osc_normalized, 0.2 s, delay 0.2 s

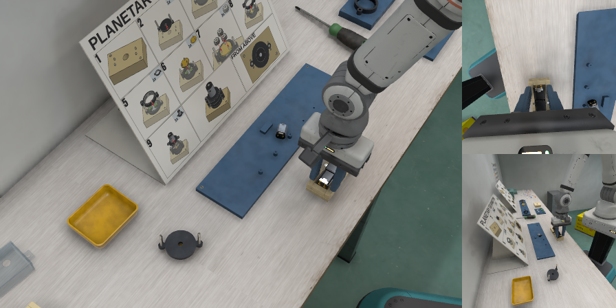R 430 -99 36, 2 3 -100, 90 -43 0, 31. Base. Camera 528 542 955, 6 -58 -81, -99 -15 3

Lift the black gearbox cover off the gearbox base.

[-0.041, -0.091, 0.003, -0.015, 0.005, 0.000, 0.44, 0.000, 0.000, 0.000]
